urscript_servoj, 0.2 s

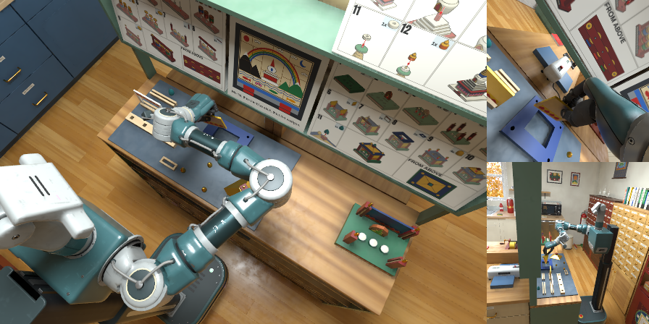R joints 94 20 -93 115 41 -92 77, 532 60 171, 28 -19 -94, 94 26 23, 1, tips 15 37 124, 24 53 126, 7 53 125, -10 43 56, -22 42 51. Torso joints 690. Base. Camera 183 -367 1027, 30 26 -92, 57 -82 -5
servoj([1.6422, 0.3509, -1.6247, 2.0078, 0.7095, -1.5987, 1.3398])
rq_move(253)
set_thumb([0.015, 0.037, 0.124])
set_index([0.024, 0.053, 0.126])
set_middle([0.007, 0.053, 0.125])
set_ring([-0.010, 0.043, 0.056])
set_little([-0.022, 0.042, 0.051])
set_torso([0.690])
set_base([0.000, 0.000, 0.0000])

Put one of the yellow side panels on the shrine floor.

servoj([1.6913, 0.6211, -1.5850, 2.0939, 0.9029, -1.3916, 1.0494])
rq_move(255)
set_thumb([0.016, 0.046, 0.121])
set_index([0.023, 0.049, 0.124])
set_middle([0.006, 0.049, 0.123])
set_little([-0.021, 0.041, 0.051])
set_torso([0.689])
set_base([0.000, 0.000, -0.0003])
